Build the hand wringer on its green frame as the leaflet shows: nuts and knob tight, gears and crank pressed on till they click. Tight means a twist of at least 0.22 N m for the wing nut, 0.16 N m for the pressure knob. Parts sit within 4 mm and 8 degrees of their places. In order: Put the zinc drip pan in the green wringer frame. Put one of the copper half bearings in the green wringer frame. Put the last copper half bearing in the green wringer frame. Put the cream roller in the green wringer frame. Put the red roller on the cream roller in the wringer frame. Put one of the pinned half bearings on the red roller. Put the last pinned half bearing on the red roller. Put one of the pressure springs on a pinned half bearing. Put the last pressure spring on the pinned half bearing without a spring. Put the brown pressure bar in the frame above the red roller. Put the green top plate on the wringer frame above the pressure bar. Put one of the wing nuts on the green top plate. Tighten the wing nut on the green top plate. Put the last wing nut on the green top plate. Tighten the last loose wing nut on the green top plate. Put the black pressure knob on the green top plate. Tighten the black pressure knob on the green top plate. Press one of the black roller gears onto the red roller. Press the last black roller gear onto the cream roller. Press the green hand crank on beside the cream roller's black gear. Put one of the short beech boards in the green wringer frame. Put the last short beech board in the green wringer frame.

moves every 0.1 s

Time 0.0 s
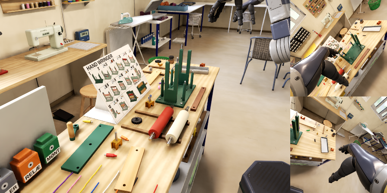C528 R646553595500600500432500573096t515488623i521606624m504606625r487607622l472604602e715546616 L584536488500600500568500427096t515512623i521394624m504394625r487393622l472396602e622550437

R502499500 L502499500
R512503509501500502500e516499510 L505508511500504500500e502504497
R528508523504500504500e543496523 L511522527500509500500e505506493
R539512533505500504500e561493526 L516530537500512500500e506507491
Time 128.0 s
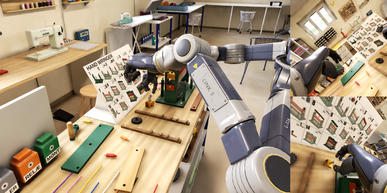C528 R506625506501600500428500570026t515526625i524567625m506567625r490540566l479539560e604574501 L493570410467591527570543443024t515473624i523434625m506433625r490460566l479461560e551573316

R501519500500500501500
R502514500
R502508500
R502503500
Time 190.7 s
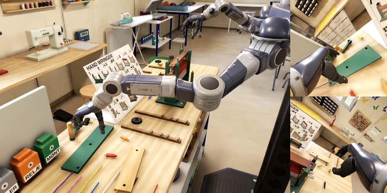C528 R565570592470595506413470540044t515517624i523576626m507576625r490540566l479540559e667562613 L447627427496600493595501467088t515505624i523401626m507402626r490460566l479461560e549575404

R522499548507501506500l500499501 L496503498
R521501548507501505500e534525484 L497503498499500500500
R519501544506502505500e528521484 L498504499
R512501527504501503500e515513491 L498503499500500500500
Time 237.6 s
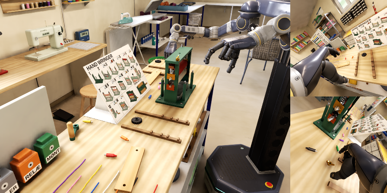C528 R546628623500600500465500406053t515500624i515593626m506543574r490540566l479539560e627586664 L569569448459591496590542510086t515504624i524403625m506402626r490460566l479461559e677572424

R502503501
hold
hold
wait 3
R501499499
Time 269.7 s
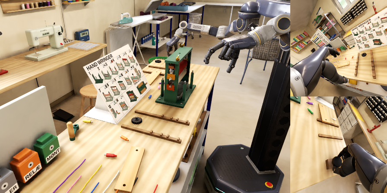C528 R551629681500600500412500453022t515520624i514571626m506544564r490541557l479540552e645586670 L569569448459591496590542510086t515504624i524403625m506402626r490460566l479461559e676572424

R501471499
R501473499t500519496r500502499l500501499e499485506
R501484500
R501494500
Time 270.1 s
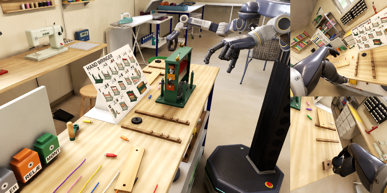C528 R552619681500600500412500453022t515520624i514571626m506545563r490542556l478542551e645581672 L569569448459591496590542510086t515504624i524403625m506402626r490460566l479461559e676572424

hold
hold
R496486482500495500500
R492472464500491500500
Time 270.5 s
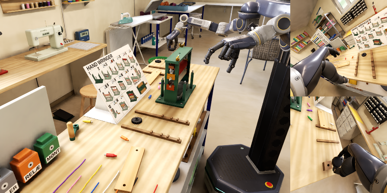C528 R551617678500600500413500450022t514520624i514571626m506545563r490543556l478542550e644580672 L569569448459591496590542510086t515504624i524403625m506402626r490460566l479461559e676572424

R490467458500490500500
R490468458500489500500e483485501
R489468458500489500500e481483500
R490468459499489500500e478484498
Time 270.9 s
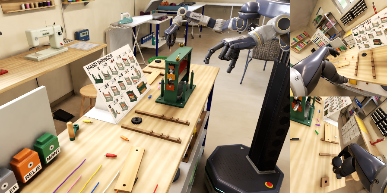C528 R546603659500600501423501437022t514520624i514571626m506545563r490543556l478542550e637574672 L569569448459591496590542511086t515504624i524403625m506402626r490460566l479461559e676572424

R490468459499490500500e477483497
R490468459500490500500e474481495
R490468459500489500500e474481493
R490468459500489500500e471481490
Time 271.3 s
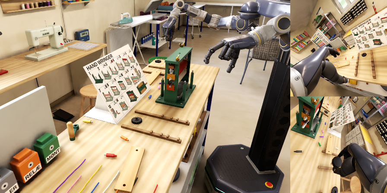C528 R541589641500600500434500425022t514520624i514571626m506545563r490543556l478542550e626566670 L569569448459591496590542510086t515504624i524403625m506402626r490460566l479461559e676572424

R490468459500490500500e470479488
R490468459499490500500e469480485
R491469459499489500500e470481483
R491470458500489500500e471478480
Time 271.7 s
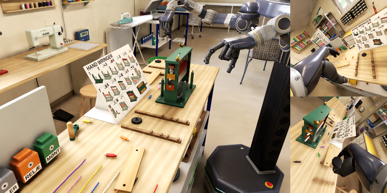C528 R536575622501600500447500415022t514520624i514571626m506545563r490543556l478542550e613557664 L569569448459591496590542511086t515504624i524403625m506402626r490460566l479461559e676572424

R494475455500489500500e471481478
R499479452500488500500e474487477
R503485450500487500500e478491478
R507490449500486500500e478494477
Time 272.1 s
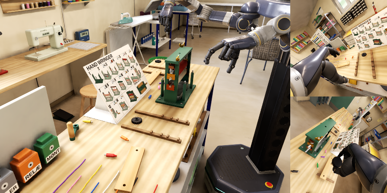C528 R534566601501600501464501407022t514520624i514571626m506545563r490543556l478542550e602550654 L569569448459591496590542511086t515504624i524403625m506402626r490460566l479461559e676572424

R510495449500486500500e481498478
R512498450499486500500e482497478
R512499450499486500500
R512499449500486500500
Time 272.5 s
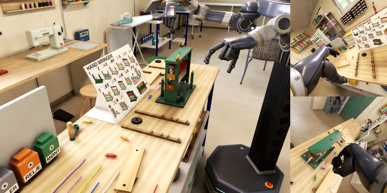C528 R539564578501600501485501401022t514520624i514571626m506545563r490543556l478542550e594549644 L569569448459591496590542511086t515504624i524403625m506402626r490460566l479461559e676572424

R513500449500486500500
R513499449500486500500e483497467
R512499450499487500500e484493465
R512500452499487500500
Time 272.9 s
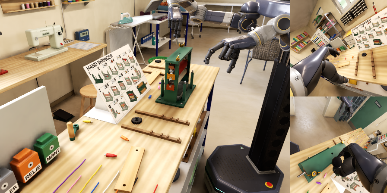C528 R544564555501600501507501400022t514520624i514571626m506545563r490543556l478542550e586547629 L569569448459591496590542511086t515504624i524403625m506402626r490460566l479461559e677572424

R511505461499489500500
R508511472500492500500
R504511487
R502508498
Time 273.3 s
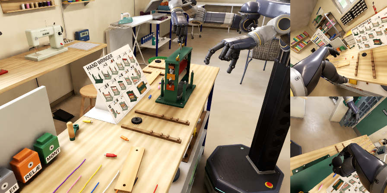C528 R547568541501600502519501402022t514520624i514571626m506545563r490543556l478542550e582549619 L569569447459591496590542511086t515504624i524403625m506402626r490460566l479461559e677572424

R501504502499500501500
hold
hold
hold
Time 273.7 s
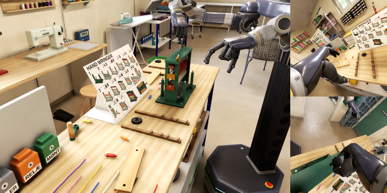C528 R547569542501600501519501402022t514520624i514571626m506545563r490543556l478542550e583550620 L569569448459591496590542510086t515504624i524403625m506402626r490460566l479461559e677572424

hold
hold
R502499503
hold
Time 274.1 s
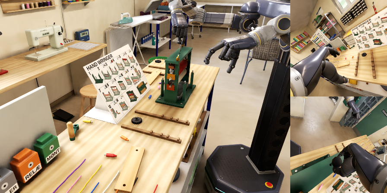C528 R547569542501600501519501402022t514520624i514571626m506545563r490543556l478542550e583550620 L569569448459591496590542511086t515504624i524403625m506402626r490460566l479461559e677572424

hold
R501500502
hold
hold
R500503501501500500500
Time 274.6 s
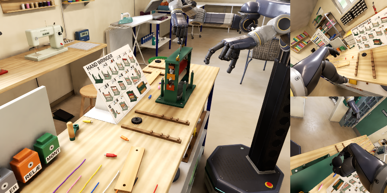C528 R547569542501600501519501402022t514520624i514571626m506545563r490543556l478542550e583550620 L569569448459591496590542511086t515504624i524403625m506402626r490460566l479461559e677572424

R499507501
R499507501
R500504501
R501503501
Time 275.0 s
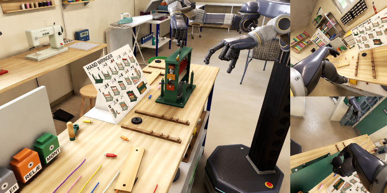C528 R546572542501600502519502402022t514520624i514571626m506545563r490543556l478542550e582552620 L569569448459591496590542511086t515504624i524403625m506402626r490460566l479461559e677572424

R502503501
hold
hold
hold
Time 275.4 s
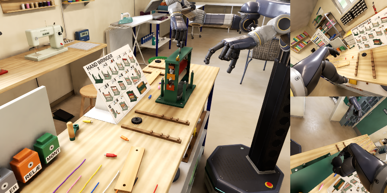C528 R546573542501600502519502402022t514520624i514571626m506545563r490543556l478542550e582552620 L569569448459591496590542511086t515504624i524403625m506402626r490460566l479461559e677572424

R501503501e501499502
R501508501
R502508502
R502505502
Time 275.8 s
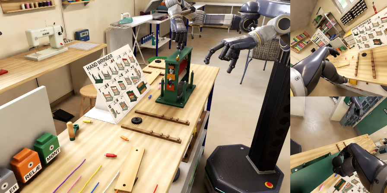C528 R547576542501600502519502402022t514520624i514571626m506545563r490543556l478542550e583553621 L569569448459591496590542511086t515504624i524403625m506402626r490460566l479461559e677572424

R501502501
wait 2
Rt501510498i502490498
Rt500499500i500499500
Rt500498500i500501500
Rt500497500i500502500
Rt500497500i500503500
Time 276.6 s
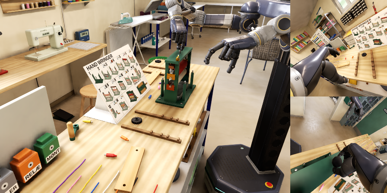C528 R547577542501600502519502402026t514518624i514574626m506545563r490543556l478542550e583553621 L569569448459591496590542511086t515504624i524403625m506402626r490460566l479461559e677572424

R501500502t500493500i500509500m500499503r500499502l500499501
Rt500486500i500516499m500499506r500497503l501498505
Rt501484500i501517499m500500507r500498506l500499504
Rt501489500i501511500m500500506r500499504l501498504
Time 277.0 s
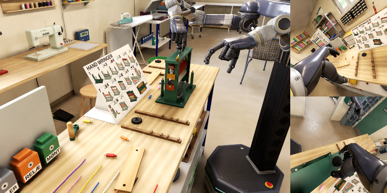C528 R546577542501600502519502402049t515503624i515591625m506544569r490540561l478540555e583554621 L569569448459591496590542511086t515504624i524403625m506402626r490460566l479461559e677572424

Rm500500505l500499504
Rm500500504r500500502l501499504
Rr500500502
Rr500500502
Rr500500502l500500501
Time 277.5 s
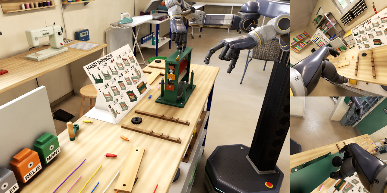C528 R546577542501600502519502402053t515500624i515593626m506544574r490540564l479539559e583554621 L569569448459591496590542511086t515504624i524403625m506402626r490460566l479461559e677572424

R501500506499500501500r500500502
R499500515498500501500r500500502
R493500522
R485500524
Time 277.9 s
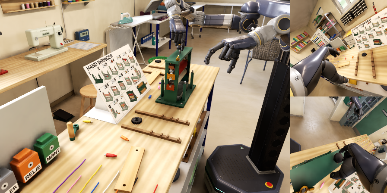C528 R545577547500600500519500402054t515500624i515594626m506544574r490540566l479539560e584555625 L569569448459591496590542511086t515504624i524403625m506402626r490460566l479461559e677572424

R484500521
R488500519i500491501
R498499519i501486503e503498508
R509499519i503485503e506500515
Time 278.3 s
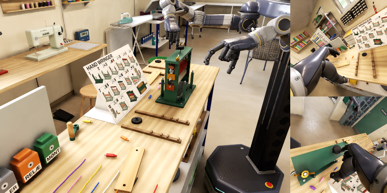C528 R539577553500600500518500402057t515500624i511601623m506544574r490540566l479539560e584555626 L569569447459591496590541511086t515504624i524403625m506402626r490460566l479461559e677572424

R518499515i505485503
R527500508i506488502
R527500498
R518500491i503504500
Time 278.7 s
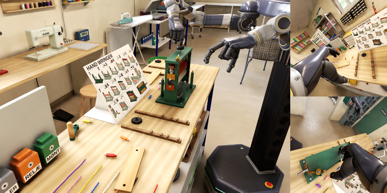C528 R547577558500600500518500402049t515500624i516584626m506544574r490540566l479539560e587557633 L570568449458591496590542510086t515504624i524403625m506402626r490460566l479461559e677572424

R507501488i500507500
R497501487i499508499
R490500488i499511499
R482500491i497512498
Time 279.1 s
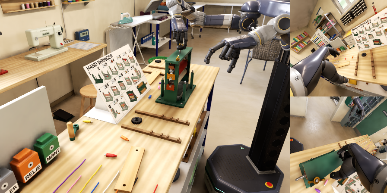C528 R549577553501600500521500402050t515500624i522587626m506544574r490540566l479539560e585557629 L570569448459591496590542510086t515504624i524403625m506402626r490460566l479461559e677572424

R477500496i494511498
R474500502i490503499e498492492
R481500511i490492502
R493500519i494486503
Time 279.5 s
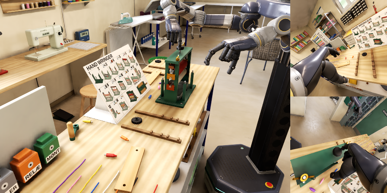C528 R540577551500600500520500402060t515500624i515606622m506544574r490540566l479539560e584554625 L569570446459591496590541511086t515504624i524403625m506402626r490460566l479461559e676572424

R506499520i496485503
R517500517i500484503
R525500510i502484503
R530501501i502490501
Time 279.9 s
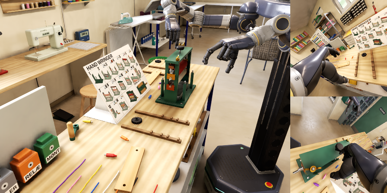C528 R542578558500600500517499401049t515500624i512584626m506544574r490540566l479539560e586556632 L568569448459591496590541510086t515504624i524403625m506402626r490460566l479461559e676572424

R523499493i501502500
R512500487i501506500
R500501485i502508500
R490502486i501513499e495493487
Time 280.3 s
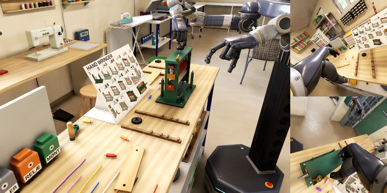C528 R549577554500600500520500402046t515500624i517579626m506544574r490540566l479539560e586557631 L570569448458591496590542510086t515504624i524403625m506402626r490460566l479461559e676572424

R483502489i498517499e494494485
R476502493i496519498e495497485
R474501499i492512497e497495490
R478501509i491498499
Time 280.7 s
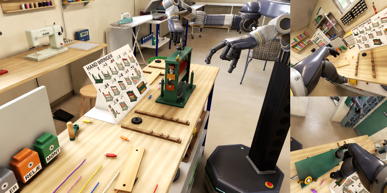C528 R543578550500600500521500402060t515500624i519607622m506544574r490540566l479539560e584555625 L570569447459591496590542511086t515504624i524403625m506402626r490460566l479461559e676572424

R491500517i494490502
R504499520i496488503
R514499518i499486503
R523499512i502483504
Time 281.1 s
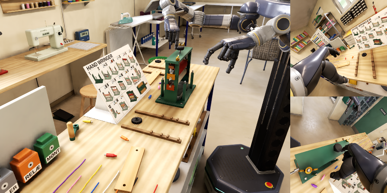C528 R539578556499600499516499401058t515500624i510602623m506544574r490540566l479539560e585555629 L568569448459591496590541511086t515504624i524403625m506402626r490460566l479461559e676572424

R530499504i503485503
R532501495i503493501
R518500488i502505500
R503501485i502508500
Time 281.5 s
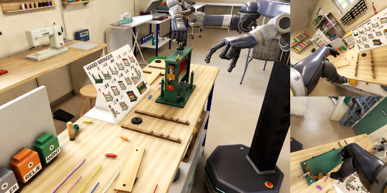C528 R549577556499600500518500402048t515500624i515582626m506544574r490540566l479539560e587558633 L570568448458591496590542510086t515504624i524403625m506402626r490460566l479461559e677572424

R491501486i501510500 L496502499500500500500
R483501489i499512499e495494485 L497501500
R478501494i496513498e495493486
R474501500i491509498e496493489
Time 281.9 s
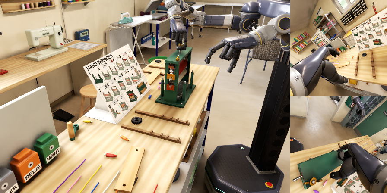C528 R546578551501600500522500402057t515500624i524601625m506544574r490540566l479539560e584556627 L570569448458591496590542510086t515504624i524403625m506402626r490460566l479461559e676572424

R477500508i489497500
R487500516i492488502
R501500520i497486502
R513499519i500486503
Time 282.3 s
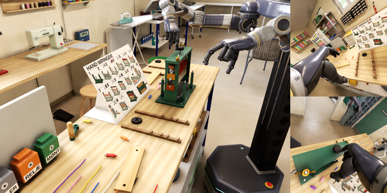C528 R539578554500600499519500402058t515500624i510602623m506544574r490540566l479539560e584555627 L568569447459591496590542511086t515504624i524403625m506402626r490460566l479461559e676572424

R522499513i503486503
R529500504i503489502
R527500495i502499500
R517500489i502506500
